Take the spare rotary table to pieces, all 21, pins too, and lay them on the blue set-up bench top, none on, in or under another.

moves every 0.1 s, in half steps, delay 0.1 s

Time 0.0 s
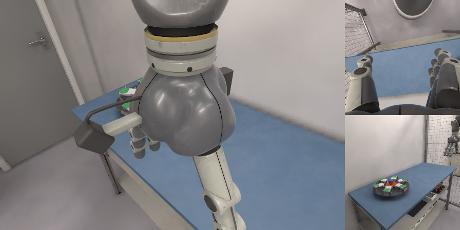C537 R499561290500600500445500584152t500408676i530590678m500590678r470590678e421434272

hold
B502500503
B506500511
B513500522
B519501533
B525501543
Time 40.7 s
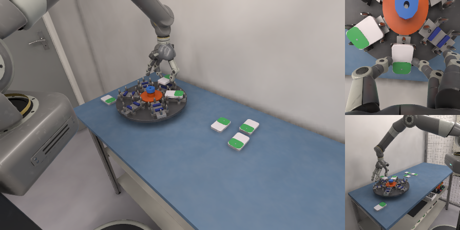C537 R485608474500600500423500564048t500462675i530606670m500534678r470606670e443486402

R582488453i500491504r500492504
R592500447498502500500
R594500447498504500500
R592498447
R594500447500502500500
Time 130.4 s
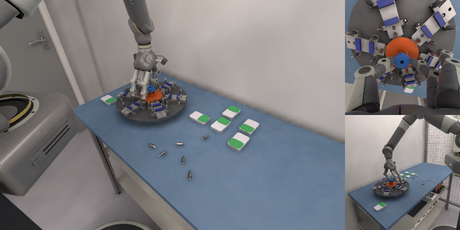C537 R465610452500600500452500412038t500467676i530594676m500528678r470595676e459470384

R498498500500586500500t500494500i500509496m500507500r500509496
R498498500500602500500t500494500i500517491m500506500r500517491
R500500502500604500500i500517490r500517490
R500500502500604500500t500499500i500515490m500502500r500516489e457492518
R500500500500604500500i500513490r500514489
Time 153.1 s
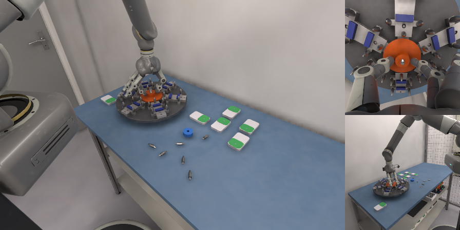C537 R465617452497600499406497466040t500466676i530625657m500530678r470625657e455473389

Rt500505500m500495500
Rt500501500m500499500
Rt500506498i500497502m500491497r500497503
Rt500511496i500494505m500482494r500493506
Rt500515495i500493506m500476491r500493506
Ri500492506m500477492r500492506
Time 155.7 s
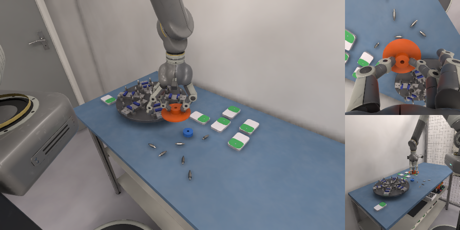C537 R497600390497600500401497512031t500471675i530595676m500525678r470595676e465447350

R551498406498520500500
R551500406498520500500
R551500404500520500500
R549498404500520500500
R549498404500520500500e515502459
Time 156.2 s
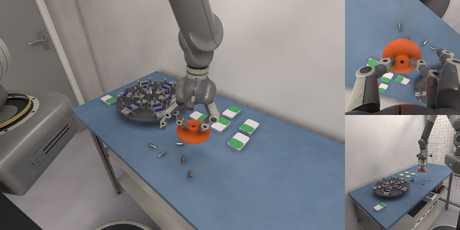C537 R511600363496600501405496532031t500471675i530595676m500525678r470595676e470446336

R549498406498522498500
R549500406498522498500
R549504406500520500500
R545526414500520500500
R539554427500520500500
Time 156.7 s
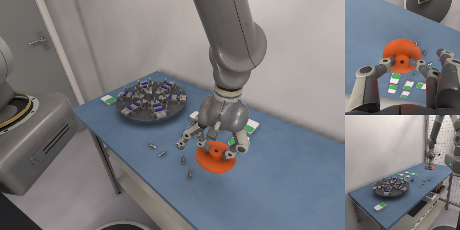C537 R525601336497600502414496551031t500471675i530595676m500525678r470595676e475448323

R528580449498520498500
R515594469498522498500
R506592488500518498500
R502580496500514498500
R500556500500508498500
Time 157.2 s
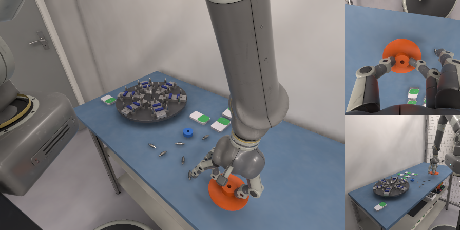C537 R532622323497600502425496566031t500471675i530595676m500525678r470595676e491464318

R500534502
R498518502
R498510500
hold
hold
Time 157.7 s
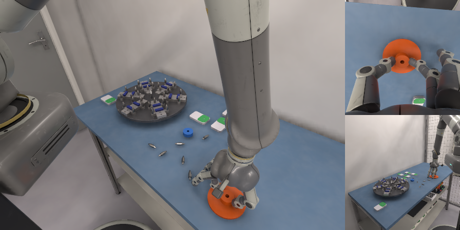C537 R532632323498600502428497569031t500471675i530595676m500526678r470595676e496472318

Rt500511497m500483494
Rt500504499m500494498
Rt500499500m500501500
R500494500t500498500m500502500
R498478502t500497500m500503500
R498460502500502500500t500496500m500503500
R496436502500508502500t500488500i500514493m500512500r500514493
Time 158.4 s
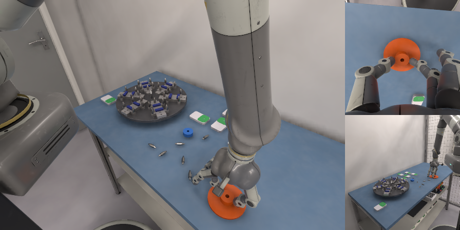C537 R532629323498600502428497569037t500468676i530595676m500529678r470595676e495470318

R496416508500512502500i500520489m500512500r500520489e452440514
R489408522500514500500i500520488r500520488e443434526
R479414541500516500500i500515489r500515489
R468438565500516502500i500510492r500510492
R459466583498516502500i500507494r500507494
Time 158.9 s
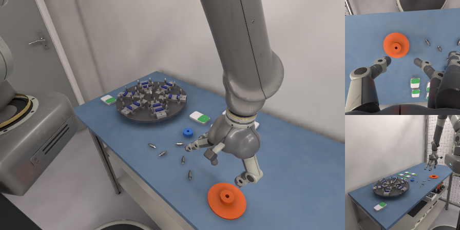C537 R529607330499600503437497578060t500457676i530619662m500541678r470619662e481453323

R453488596498516500500
R451498598500516500500
R449500594500516502500
R449500592500516500500i500501499r500501499
R447500594500516500500
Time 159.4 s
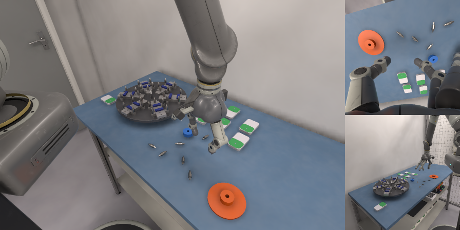C537 R515604356499600502451497587061t500457676i530624658m500541678r470624658e472448339

R443500594500516500500
R443500590500516500500
R443500588500516502500
R441500588500514502500
R439500588502516500500
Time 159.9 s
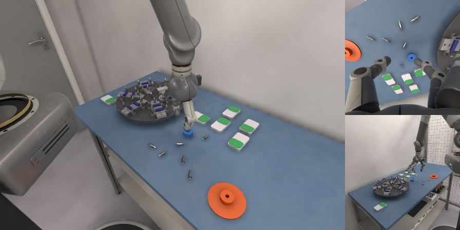C537 R500604382499600502465498594061t500457676i530625657m500541678r470625657e461448356

R435500586502516500500
R435498584500516500500e444506554
R435498584500516500500e440508552
R433500586500514500500
R433500582500514500500
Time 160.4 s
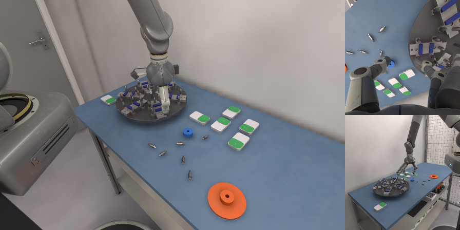C537 R482604406500600502481498598061t500457676i530625657m500541678r470625657e446449371

R433500580500516500500
R431500580500516500500
R429500581500516500500
R429500579502516500500
R429500579502516500500
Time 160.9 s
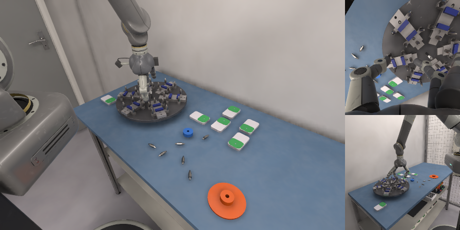C537 R462604429500600501497499600061t500457676i530625657m500541678r470625657e430453382

R427500579500514500500
R429500579500514500500
R433502574500514500500
R438506566502514500500
R454514550502512500500
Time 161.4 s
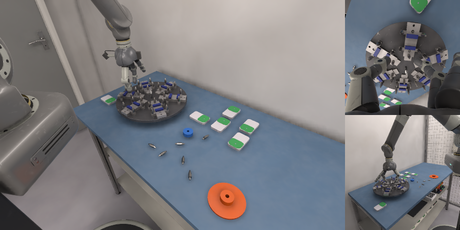C537 R443604451501600501512499599061t500457676i530625657m500541678r470625657e415460391

R471520531500508500500
R486516514
R496506504502500502500
hold
hold
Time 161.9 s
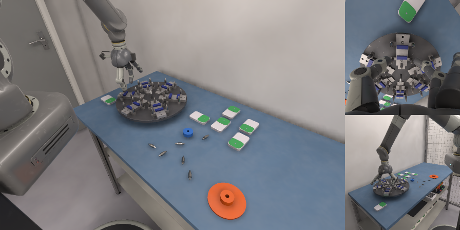C537 R437608457500600501517499599061t500457676i530625657m500541678r470625657e410466395

hold
R500520500t500504500m500496500
R500540500t500505500m500495500
R500552500m500495500e497534522
R500552500t500505500m500495500e497534522
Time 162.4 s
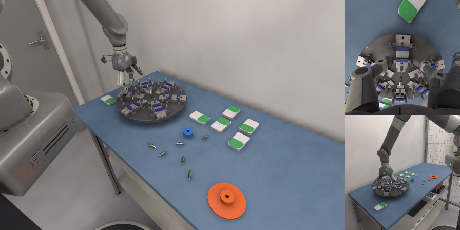C537 R437614457500600501517499599054t500460676i530625657m500538678r470625657e411468397

R500538500t500505500m500495500e503524516
R502522500t500505500m500495500e504512508
R502512500t500505500m500495500e502508504
R500508500t500505500m500495500e502504502
Rt500501500m500495500e502500500
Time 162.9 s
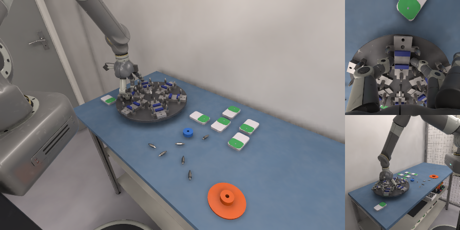C537 R437622457500600501517499599041t500466676i530625657m500531678r470625657e411475401

Rt500499500m500499500
Rt500505499i500498502m500492498r500498502
Rt500512497i500493506m500483494r500493506
Rt500517496i500493506m500477492r500493506
Ri500492506r500492506
Ri500492506m500477492r500492506
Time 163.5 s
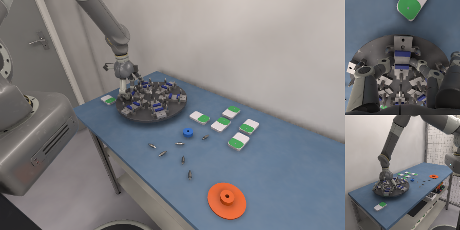C537 R437622457500600501517499599036t500468675i530619661m500528678r470621660e411475401

R500498498i500492506
R498494498i500492505r500492506
R500480498i500492505
R502462498t500515495i500492505r500492506
R510446490500496500500i500492505r500492505
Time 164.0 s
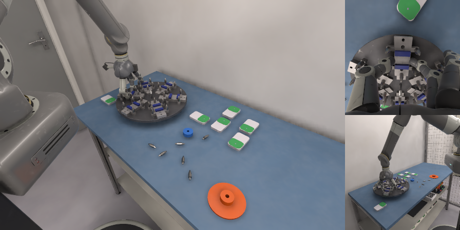C537 R437620457500600502517498599036t500468676i530607670m500528678r470614665e411473400

R525438477500492500500i500493504r500492505
R550452456498488500500r500492505
R572474437498486500500r500492505
R580492429500484500500
R582496427500484500500i500498501r500496502
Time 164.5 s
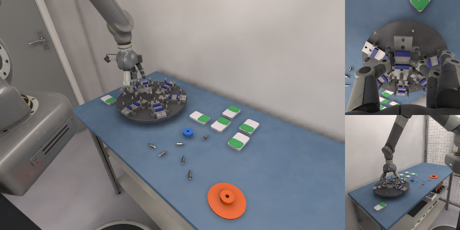C537 R447608448500600502508498600036t500469675i530599675m500528678r470602673e417462392

R579498425498484500500
R580498427498484500500
R582500427498484500500r500499500
R582498427500484500500
R582498427500486500500r500498501
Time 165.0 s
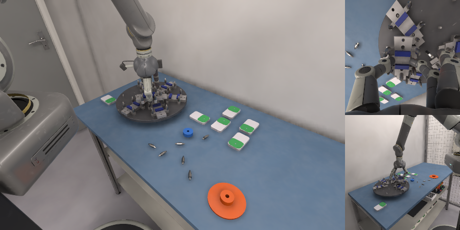C537 R472608425500600501490499599036t500469675i530597676m500528678r470598675e439455381

R580498427498486500500r500497501
R580498427498484500500
R580498427500484500500e555498464
R582498427500484500500
R582498427500484498500
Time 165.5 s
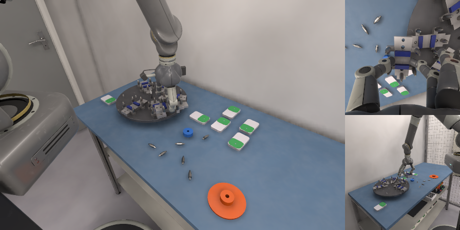C537 R493607406499600501476499597036t500469675i530597676m500528678r470594676e453454373

R580498427500486498500
R580498427500486500500
R580498427498484500500
R582498427498484500500
R582498429500484500500
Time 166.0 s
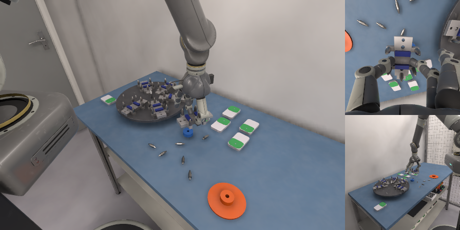C537 R515607386499600501461499592036t500469675i530597676m500528678r470594676e468455360

R580498427500484498500
R579498425500484498500
R580498427500484500500
R582498427500486500500
R582500427500486498500e539526457
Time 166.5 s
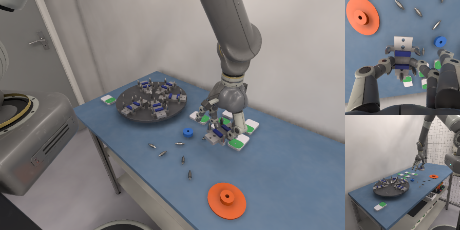C537 R538607365499600501447499585036t500469675i530597676m500528678r470594676e481460346

R578508429500484498500e541534459
R572522433500484498500e545542460
R560552446500484498500e551558468
R543578462500484500500e551570478
R521586479500486498500e544570488
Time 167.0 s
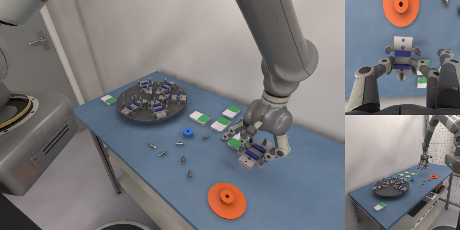C537 R559614346499600501434499575036t500469675i530597676m500528678r470594676e494471334

R508580492500488498500e532558495
R500558498e520542501
R500534502e510524504
R498518502e504512502
R498508502e502504498
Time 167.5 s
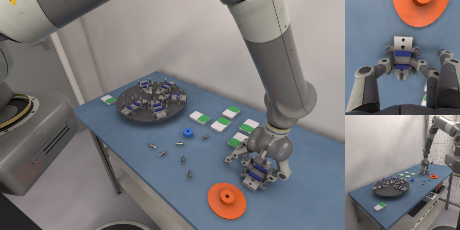C537 R562633343498600501428499570036t500469675i530597676m500528678r470594676e502486333

Re502502500
R500500500
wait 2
Rt500508498m500488497
Rt500501500m500499500
R498498500t500499500m500501500
R498494500t500497500m500502500
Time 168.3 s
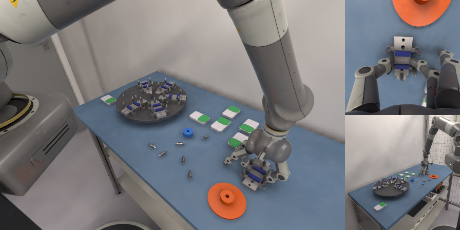C537 R562634343499600500428499570037t500468676i530597676m500529678r470594676e503487333

R500480500t500496500m500503500
R500460500t500492500i500508496m500509500r500509496
R498434500500498500500t500491500i500516491m500511500r500517491
R494416504i500520487r500517490
R477412517i500516488r500516489
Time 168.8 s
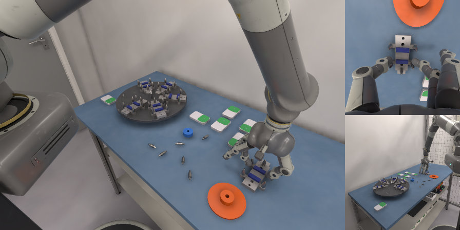C537 R562623343500600501428499569056t500459676i530609670m500539678r470606671e498476332

R457420532i500512490r500514489
R438446548500498500500r500511492e451440530
R422474559i500505496r500507495
R414492565
R414498565r500501499
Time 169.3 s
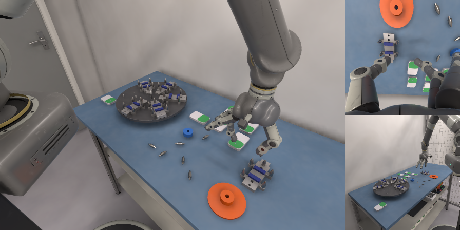C537 R548608354500600501427499568061t500457676i530624658m500542678r470624658e487462337

R412500565500498502500
R412500565
R412500565500498502500
R414500563r500502498
R414500563500498500500
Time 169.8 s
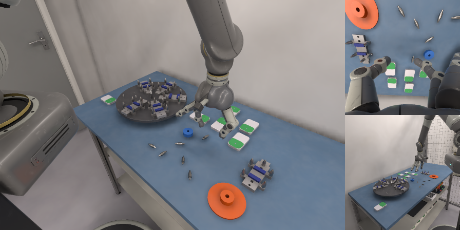C537 R524607372500600501426499567061t500457676i530625657m500542678r470623659e476455348

R414500565
R414500565
R414500565500498500500r500503497
R414500563
R414500565500498502500e446496546
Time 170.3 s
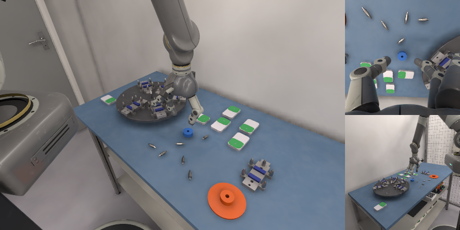C537 R500608390500600501425500567061t500457676i530625657m500542678r470623659e463451360

R414500565500498502500e444498546
R414500565500498500500e447498540
R414500565500498500500
R414500563
R414500563500498500500
